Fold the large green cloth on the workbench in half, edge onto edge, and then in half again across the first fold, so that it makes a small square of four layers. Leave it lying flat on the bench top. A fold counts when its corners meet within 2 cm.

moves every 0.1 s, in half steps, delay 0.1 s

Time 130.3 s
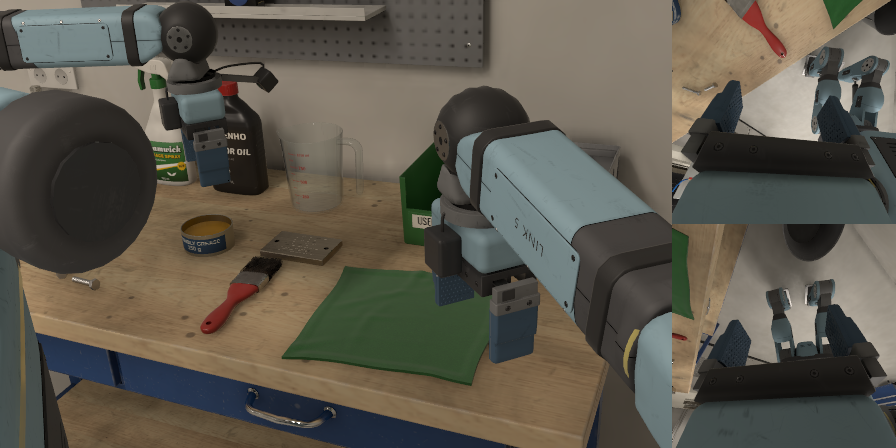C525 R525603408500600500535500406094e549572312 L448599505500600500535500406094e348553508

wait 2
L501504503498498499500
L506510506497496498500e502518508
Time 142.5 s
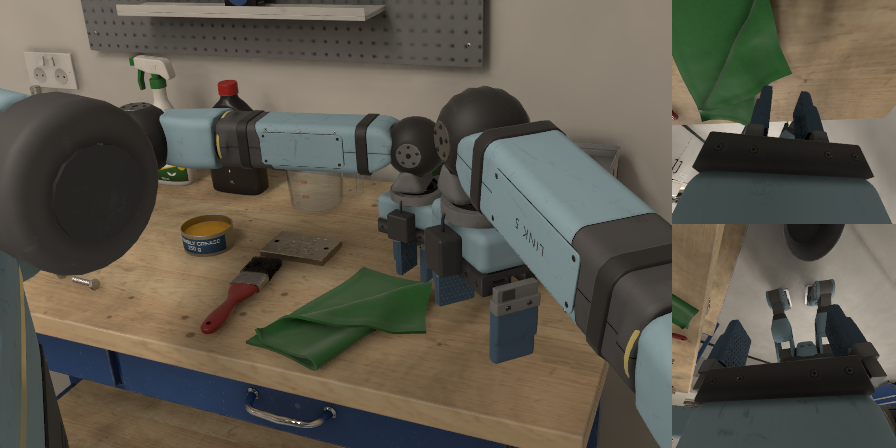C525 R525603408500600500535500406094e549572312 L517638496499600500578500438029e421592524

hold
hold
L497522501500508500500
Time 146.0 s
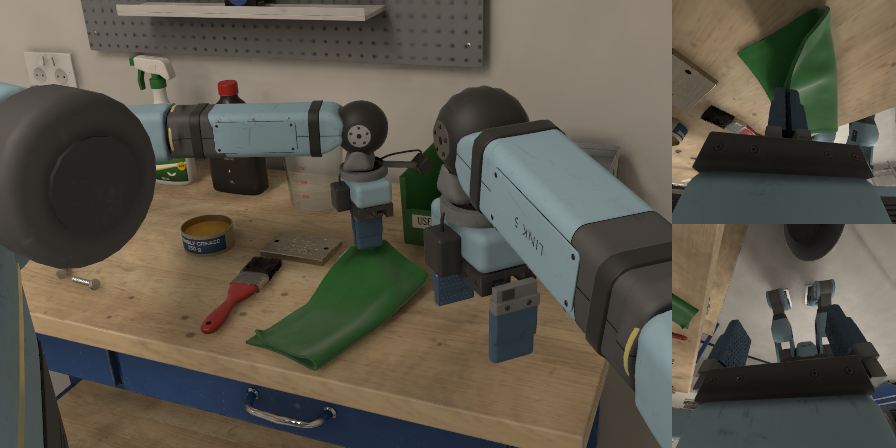C525 R525603408500600500535500406094e549572312 L500640524500600500531500405003e400591527

hold
L498508508500504500500
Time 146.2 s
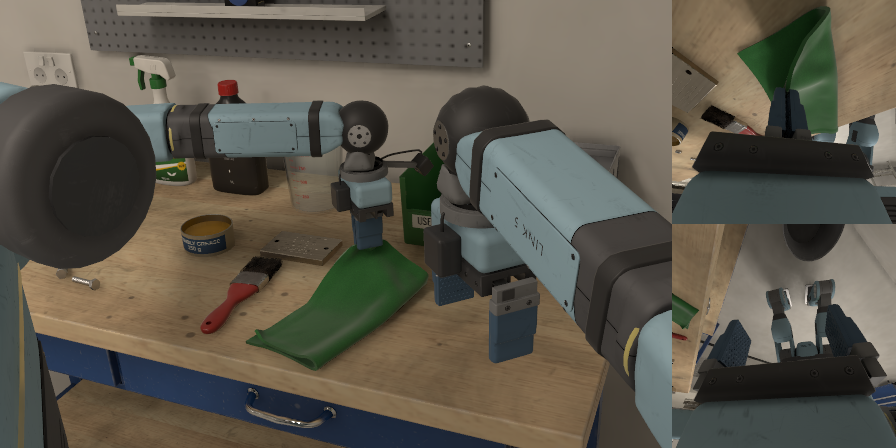C525 R525603408500600500535500406094e549572312 L500640524500600500531500405003e400591527

L491520523500512500500
L489536535500518500500
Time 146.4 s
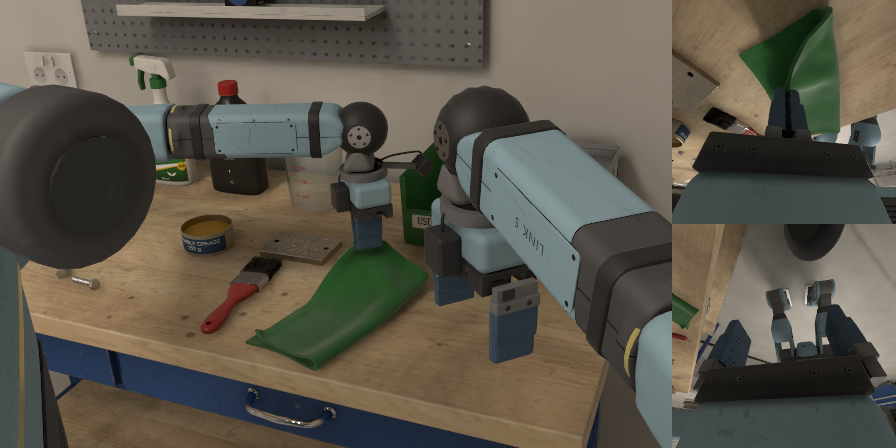C525 R525603408500600500535500406094e549572312 L499641525500600500528500404003e400591527

L491548539500518500500
L494554534500516500500
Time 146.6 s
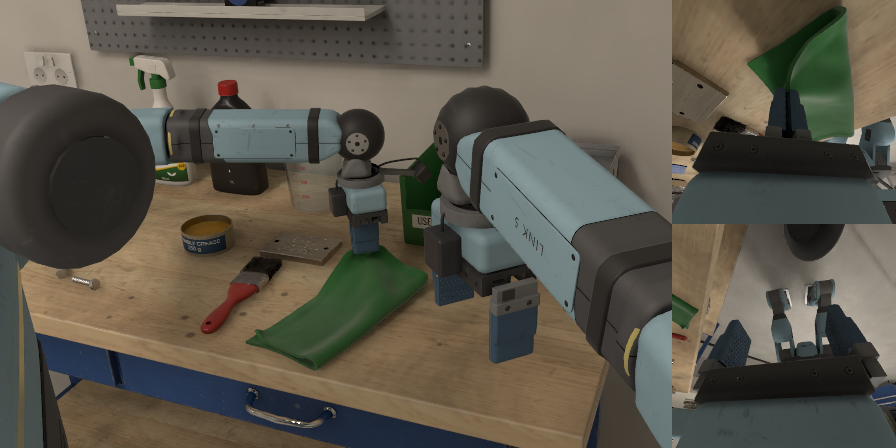C525 R525603408500600500535500406094e549572312 L498645529500600500521500402003e399592527

L500550528500514500500
L504542521501510498500e509502501
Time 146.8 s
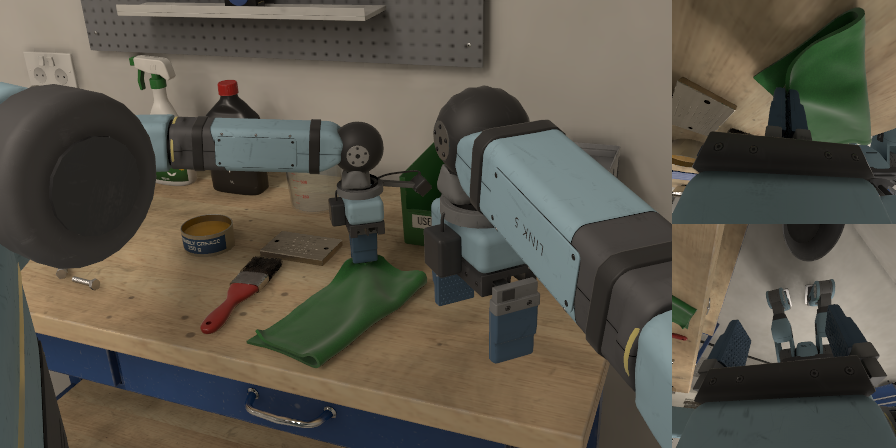C525 R525603408500600500535500406094e549572312 L498652533500600500516500401003e399594527

L505534515501508498500
L505520512500504500513
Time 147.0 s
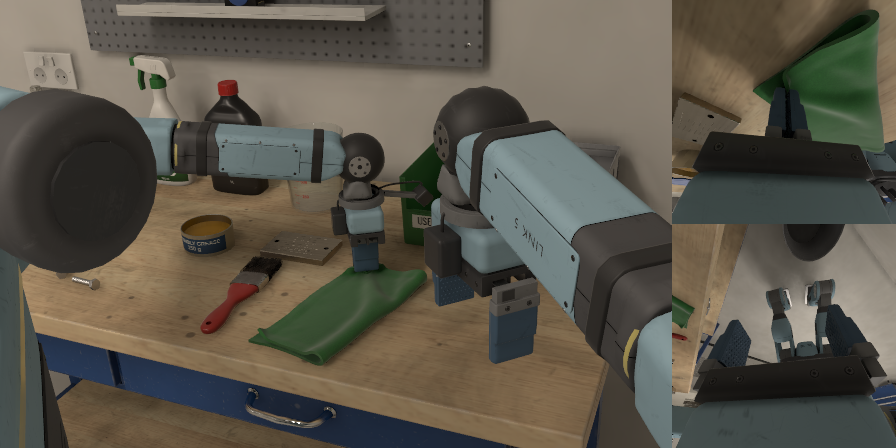C525 R525604408500600500535500406094e549572312 L498656535500600500512500401003e400594527

L500508512
L498500515500500500523
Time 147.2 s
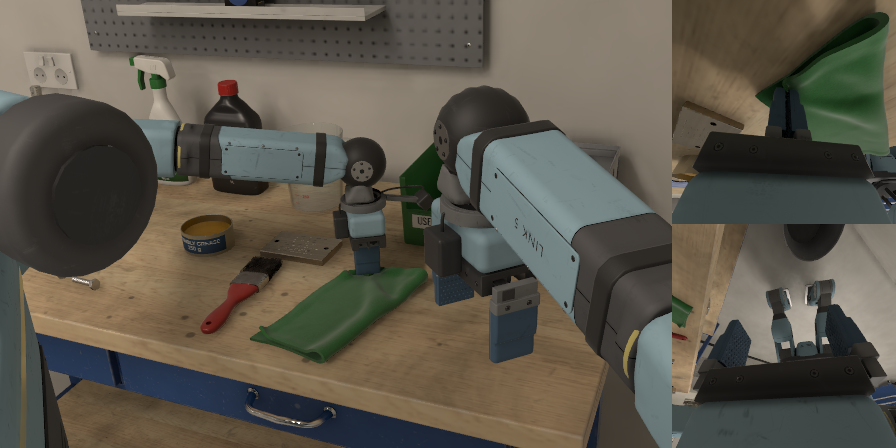C525 R525603408500600500535500406094e549572312 L499658536500600500511500401003e401595527

L498496515
L498492515
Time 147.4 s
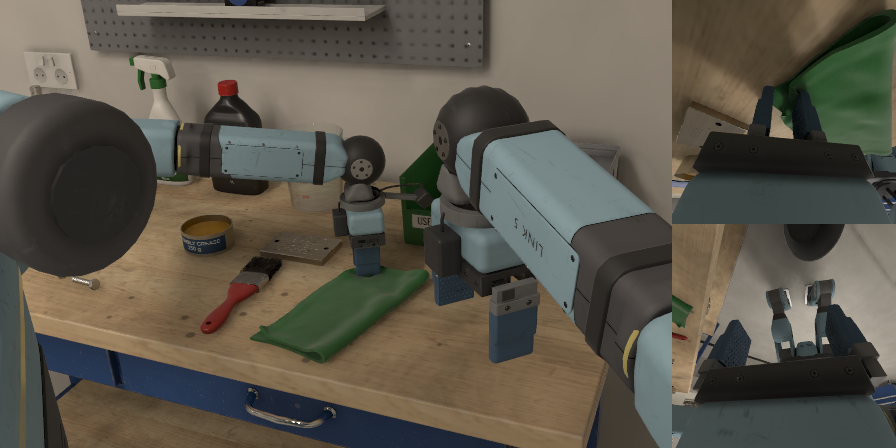C525 R525603408500600500535500406094e549572312 L499657538500600499511499401026e401595527

L497490521
L497494526
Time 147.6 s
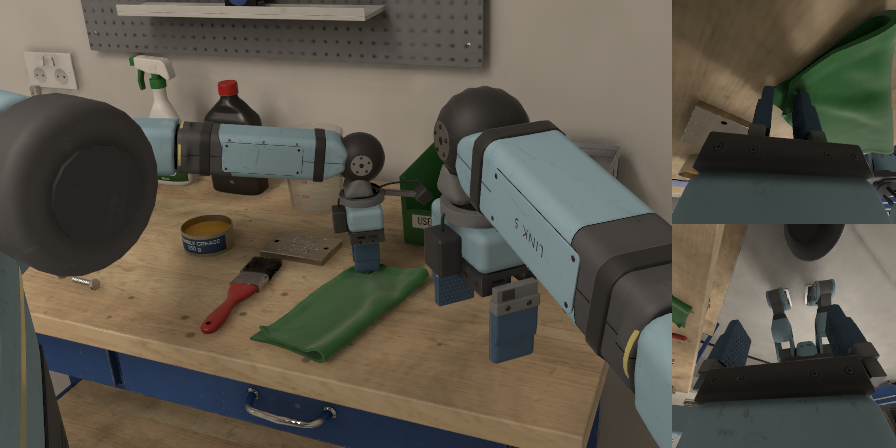C525 R525603408500600500535500406094e549572312 L498656540500600499511499401026e400594527

L499504522
L500514516
